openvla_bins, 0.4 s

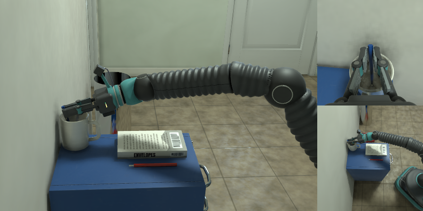R -260 15 1093, -95 29 -9, -21 -43 88, 11. Camera 610, 3 -90 -43

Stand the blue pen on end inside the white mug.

128 128 128 128 128 128 82
